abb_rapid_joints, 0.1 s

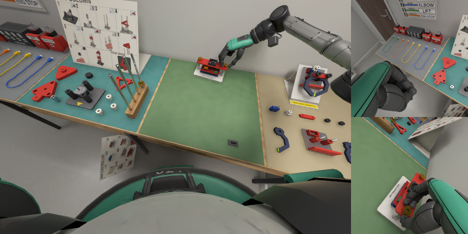R joints 82 50 -80 55 121 -70 -73, 595 -317 934, 2 4 -100, 35 94 5, 21, tips 16 29 125, 24 64 125, 7 65 125, -10 41 66, -22 39 60. L joints 123 80 -53 65 65 -116 17, 344 626 1323, 7 -27 -96, -79 -60 11, 0, tips 13 -49 120, 20 -51 125, 3 -48 124, -12 -47 120, -27 -52 109. Torso joints 277. Base. Head -6 56. Camera 108 -7 1313, 48 -6 -87, -10 -99 1
T_ROB_R: MoveAbsJ [81.9,50.0,-79.6,55.3,120.7,-70.5,-72.9], vmax, fine, tool0;
T_ROB_R: g_MoveTo 20.5;
T_ROB_R: Set_thumb [15.5,29.0,124.5];
T_ROB_R: Set_index [23.9,64.4,125.4];
T_ROB_R: Set_middle [6.7,64.6,125.3];
T_ROB_R: Set_ring [-10.0,40.5,65.7];
T_ROB_R: Set_little [-21.6,39.4,59.7];
T_ROB_L: MoveAbsJ [123.0,79.8,-52.7,65.0,65.4,-115.6,17.3], vmax, fine, tool0;
T_ROB_L: g_MoveTo 0.0;
T_ROB_L: Set_thumb [13.2,-49.2,120.0];
T_ROB_L: Set_index [20.1,-50.5,125.3];
T_ROB_L: Set_middle [3.4,-48.0,124.0];
T_ROB_L: Set_ring [-11.5,-47.3,120.0];
T_ROB_L: Set_little [-27.3,-52.1,109.2];
Set_torso [276.7];
Set_base [0.0,0.0,0.0];
Set_head [-5.8,55.6];

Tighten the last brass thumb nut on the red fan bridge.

T_ROB_R: MoveAbsJ [81.5,53.0,-79.8,60.6,119.3,-65.7,-66.2], vmax, fine, tool0;
T_ROB_R: g_MoveTo 14.2;
T_ROB_R: Set_thumb [15.0,32.7,123.6];
T_ROB_R: Set_index [23.9,59.3,124.9];
T_ROB_R: Set_middle [6.3,61.9,124.9];
T_ROB_R: Set_ring [-10.0,40.5,65.8];
T_ROB_R: Set_little [-21.0,39.4,58.8];
T_ROB_L: MoveAbsJ [123.0,79.8,-52.7,65.1,65.5,-115.6,17.3], vmax, fine, tool0;
T_ROB_L: g_MoveTo 0.4;
T_ROB_L: Set_thumb [18.2,-61.6,113.9];
T_ROB_L: Set_index [19.5,-36.4,119.0];
T_ROB_L: Set_middle [5.0,-43.7,122.2];
T_ROB_L: Set_ring [-11.5,-47.4,120.0];
T_ROB_L: Set_little [-27.4,-51.6,109.2];
